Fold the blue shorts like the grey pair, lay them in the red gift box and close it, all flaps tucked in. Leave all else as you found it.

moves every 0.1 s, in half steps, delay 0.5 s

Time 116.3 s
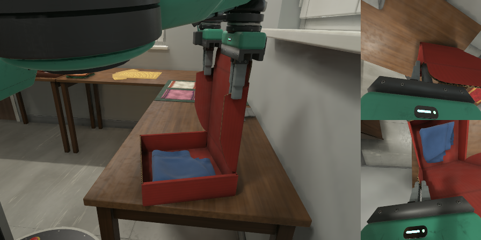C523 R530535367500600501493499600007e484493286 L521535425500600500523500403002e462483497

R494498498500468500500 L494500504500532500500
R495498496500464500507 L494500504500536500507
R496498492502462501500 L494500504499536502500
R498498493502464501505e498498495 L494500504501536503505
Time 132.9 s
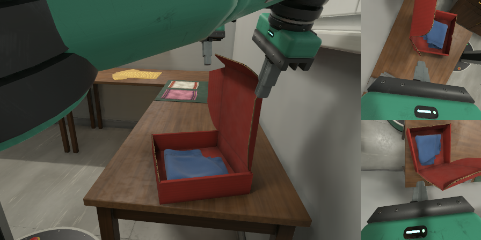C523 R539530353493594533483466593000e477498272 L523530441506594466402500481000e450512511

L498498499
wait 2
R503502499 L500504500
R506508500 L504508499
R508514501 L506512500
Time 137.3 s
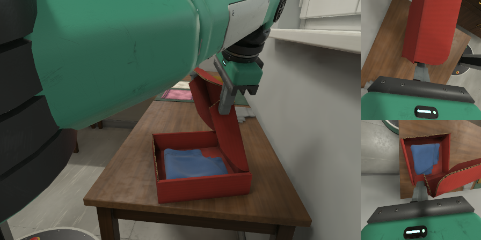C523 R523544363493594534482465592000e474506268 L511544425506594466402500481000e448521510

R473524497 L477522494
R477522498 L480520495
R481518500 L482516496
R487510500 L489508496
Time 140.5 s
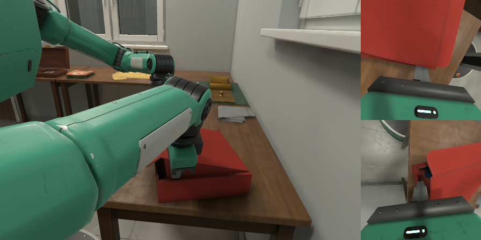C523 R499581359493594534482465592000e462522257 L488582420506594466402499481000e433538516

R514478486 L497474516
R520472486 L496466518
R523472489500500500514 L495462515501500498514
R529474497496500499508 L493464508505498493507
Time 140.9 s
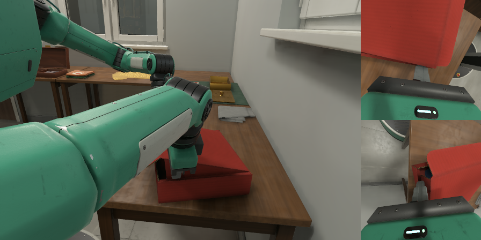C523 R500581358493594534482465592000e462522257 L488582421506594466402499481000e432538516

R533480503492500497506 L490464499508496488508
R537484515492502497500 L489462490510496484500
R540484525491502497517 L484460484510496482504
R543486534488502498500 L481462476512496483500e526486486
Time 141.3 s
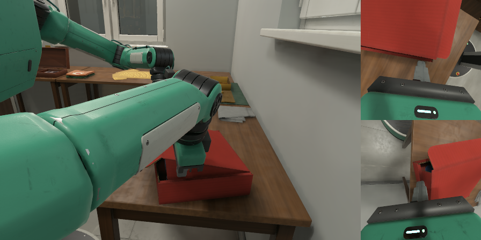C523 R504576356493594534482465592008e462519256 L487575424507594466402500481001e431534519

R546488544488502498510 L478464471513496481505
R548490551489502496500 L478470467513496481500
R547490553489502496509 L480476465513496481505
R548492551488502498500 L485484465513496481500
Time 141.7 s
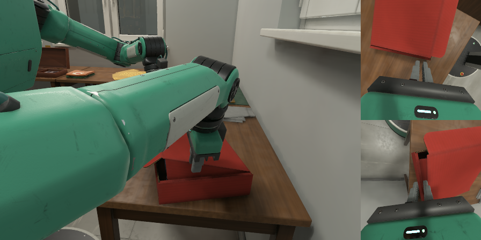C523 R513573359494596529482471594023e468517263 L485567423518594473403513478013e433532519

R546496550488500498509 L489492464514496479504
R542500549489500496500 L492496463514496479500
R542502549489500496509 L491498461513498481505
R541504551491500497500 L491498461513498481500
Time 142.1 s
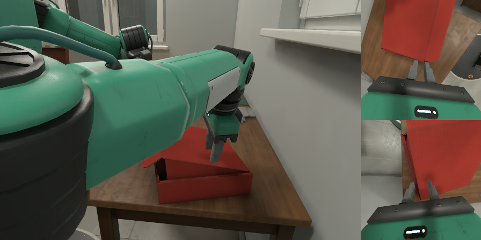C523 R523571369496598520483480596042e478515278 L481561416533593483407528477023e441530513

R537506551491500497507 L493500459513498481504
R534508548491500497500 L496500458513498481500e542500436
R531510545491500497507 L496502458512498483503e545484438
R526512541492500497500 L495504460512498485500e545472439
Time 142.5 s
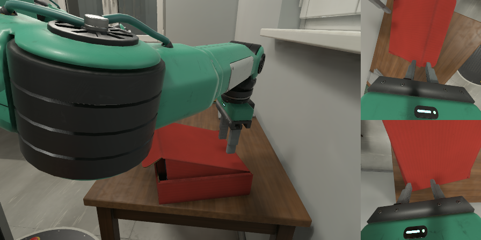C523 R534571380497599511483489598060e485513296 L479560408547588493413544478032e450533501

R521514537493500495504 L497506461512498485503e542466441
R515518529 L498508463511498487500e537462443
R510522525498500499500 L497508465508498488500e534462446
R508524520 L500508470508498490500e530462451
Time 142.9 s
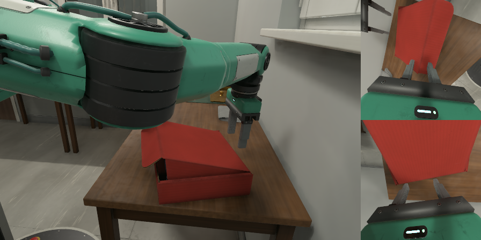C523 R542573391498600504483496598074e488512314 L478560399559581502421558482039e459532487

R505522517 L500508477507500492500e523466459
R501512509 L498504487
R497502503501500498505 L496500494501500498505
R498498499
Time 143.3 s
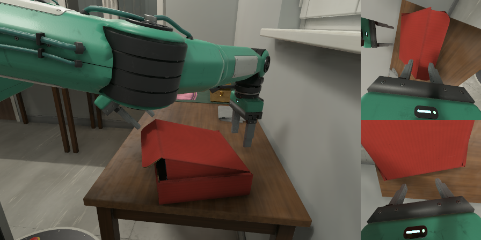C523 R546578398499600500483500599078e488512326 L478562391567574510428568486042e468524474

L498498499500500500497
R498498499500500500497
hold
hold
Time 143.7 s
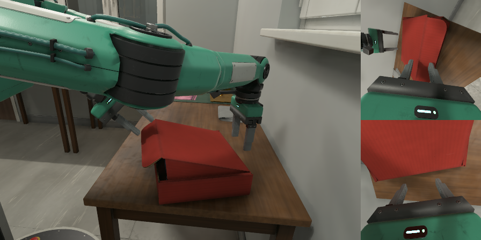C523 R547581400500600500483500599082e487514330 L478564387570570512431571488047e471520467

hold
hold
R497506497 L500504500e503486503
R498512495 L504510501e506478502
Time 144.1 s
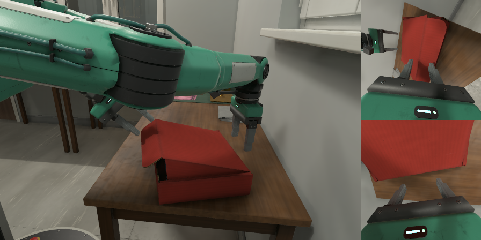C523 R547581400500600500483500599080e487514330 L478564387570571512431571488044e471520467

R496518494 L506512500e505480504
R495520496 L506516500e503486503
R493520495 L508516501
R491520497 L508518503
R489518496501498498500 L508516501
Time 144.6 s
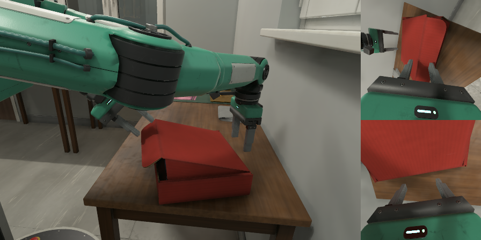C523 R547582400500600500483500599080e487515330 L479565388570570512431571488044e472518467

R489518496 L506516500
R489514496 L504514499
R488510498 L504510499
hold
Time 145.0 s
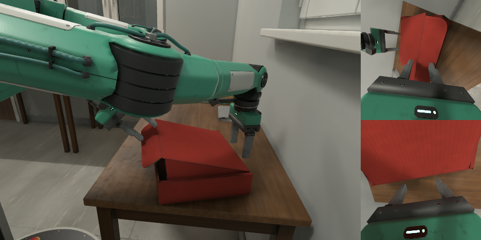C523 R546587399500600500483500599080e486517329 L481569388570571512431571488044e472517467

R496500499
L498500499
hold
hold
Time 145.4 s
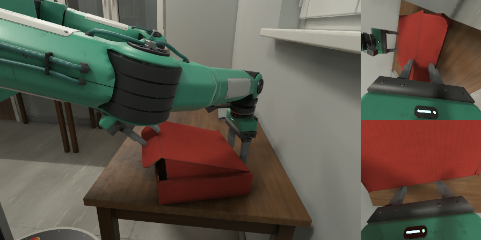C523 R544591399500600500482500598080e486519327 L483572388570571512431571488044e471518468

L504502501499498502500
L512504502
L512506502
L508506501
L508504503
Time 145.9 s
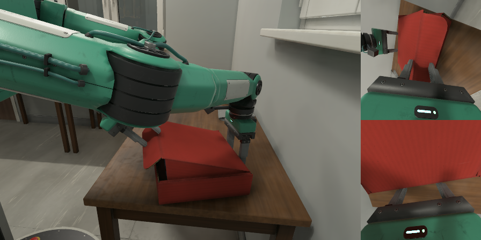C523 R544591399500600500482500598080e486519327 L483572388570571512431571488044e471518468

L509504503
L509504503
L509504503
L512502502
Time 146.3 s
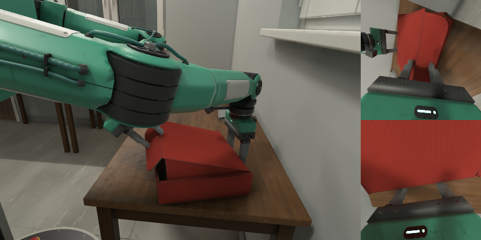C523 R544591399501600500482500598080e486519327 L485574388569571513430570487044e471518469

L512502502
L511500504
L509500503
L509498503e501490503
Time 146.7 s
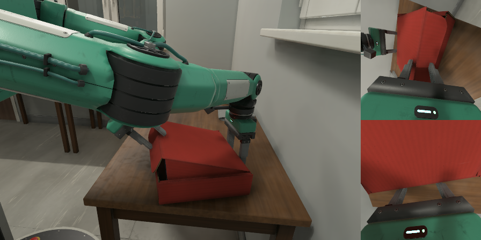C523 R544591399501600500482500598080e486519327 L487575389569572512430570487044e471518470

L509498503
L508498501
L506496500
hold
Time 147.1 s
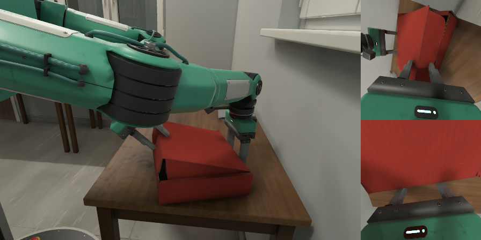C523 R544591399501600500482500598080e486519327 L489575389569572513430570487044e471518471

R494498500499500502500
L504498501
hold
hold
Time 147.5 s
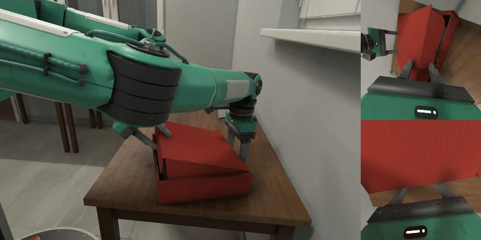C523 R544591399501600500482500598080e486519327 L490575389568572512429570487044e471517471

hold
L502500501
L502502501501500498503
L500504500501500496500
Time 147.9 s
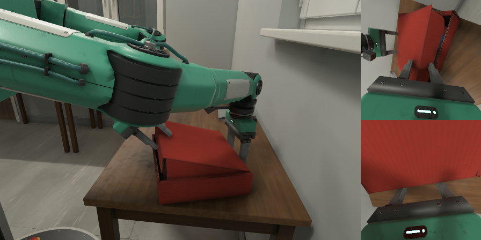C523 R544591399501600500482500598080e486519327 L490575389568572512429570487044e471517471

L501506498501500496494
L501506498
L503506499501500498497
L503508499
L501508498499500497500
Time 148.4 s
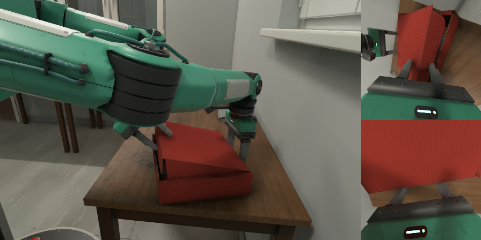C523 R544591399501600500482500598080e486519327 L490576389569571513430570487047e471517471

L500508500
L500506500501500498500
hold
hold
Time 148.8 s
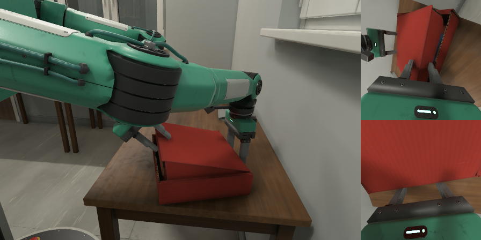C523 R544591399501600500482500598080e486519327 L490577389569571513430571487041e471518470

hold
L500500500500500500507
L496504499
L494506498
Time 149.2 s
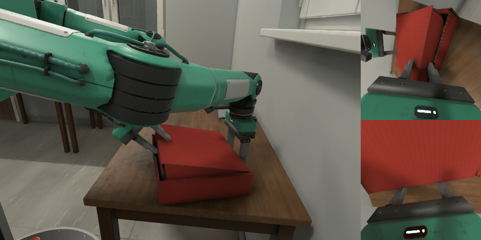C523 R544591399501600500482500598080e486519327 L490578389570570513431571487041e471519470

L492506499501500498508
R496498499 L492506499
L490506499500500500500
L488506498499500502508
L488508498
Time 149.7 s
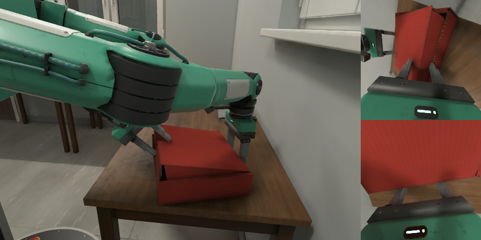C523 R544591399501600500482500598080e486519327 L489579389570570513431571487048e471520469

L490508499
L491508497
L494510498
L496510499
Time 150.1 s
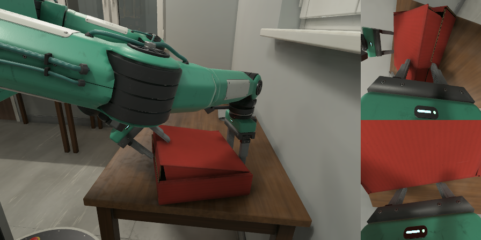C523 R544591399500600500482500598080e486519327 L487581388570570513431571487064e470522469

L496510499
L498512499
L498512499
L497510501
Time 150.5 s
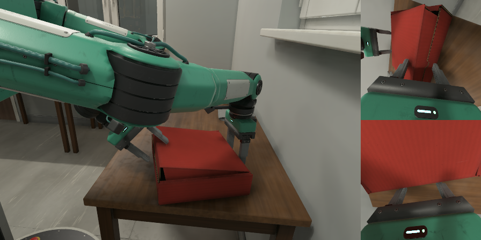C523 R544591399500600500482500598080e486519327 L486583388570570513431571487065e470523468

L496510501
L496510501
L498510499
L498510499e501500498
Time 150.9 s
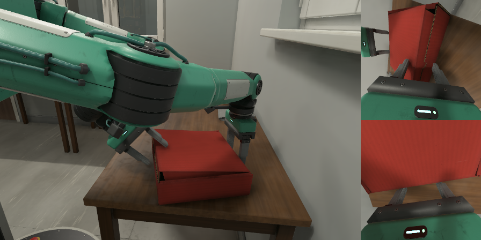C523 R544591399500600500482500598080e486519327 L486585388570570513431571487065e470525468

L498508499
L498506499
L498506499
L498506499
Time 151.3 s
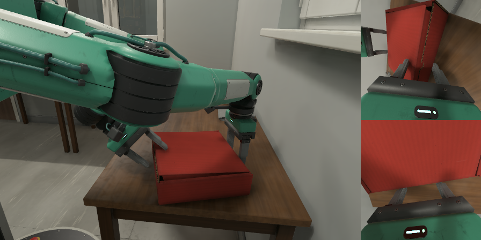C523 R544591399500600500482500598080e486519327 L486588388570570513431571487065e469526468

L498504499
L498504499
hold
hold
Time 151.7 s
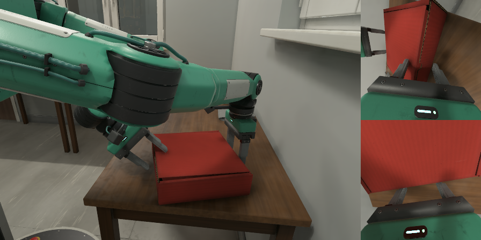C523 R544591399500600500482500598080e486519327 L486589388570570513431571487065e469526467

hold
hold
L498502499
L498504499
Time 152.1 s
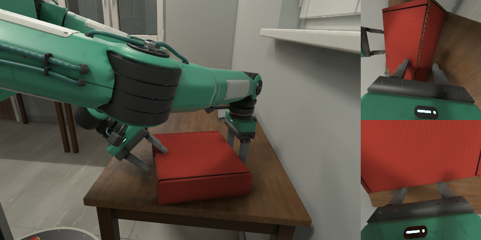C523 R544591399500600500482500598080e486519327 L485590388570570513431571487065e469527467

hold
L500504500
hold
L500502500
L500502500
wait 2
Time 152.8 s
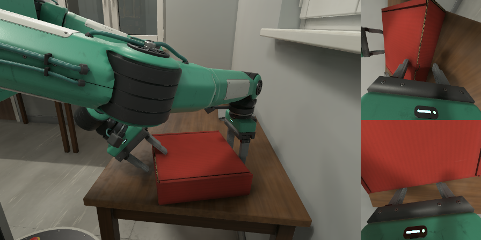C523 R544591399500600500482500598080e486519327 L485591388570570513431571487065e469527467

R498488499500500500505 L498494499
R500478500 L496486499500500500505
R500468500 L494478498
R498462499500500500503 L492472499500500500503
R498456499 L492464499
R498452499500500500505 L490458499500500500510
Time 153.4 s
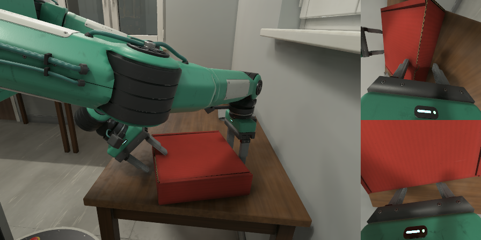C523 R544591399500600500482500598081e486519327 L485591388570570513431571487065e469527467

R495446496 L489454502e508474503
R491444490500500500505 L489448507500500500517
R485442482 L488442511
R479442476500500500505 L486438516500500500509
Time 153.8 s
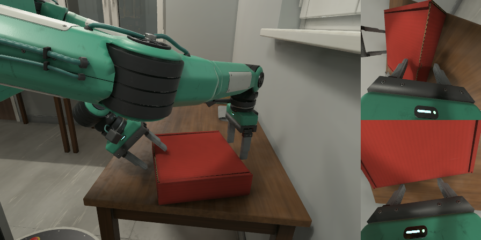C523 R544584399500600500482500598088e487515325 L484586388570570513431571487067e470525467

R475440470 L486438522
R472442467500500500504 L484438526501498498508e507444522
R470446464 L484438528e512414515
R470450464499500502503 L486440527502500501505e510398514
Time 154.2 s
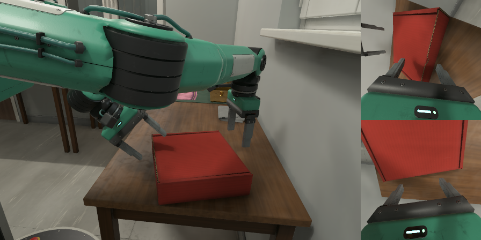C523 R543573397500600500482500598098e488509320 L482576389570571513431571487088e471519469

R472456467 L487448525e504408514
R476464472 L488458521
R486478485 L492474512e497458508
L496492505
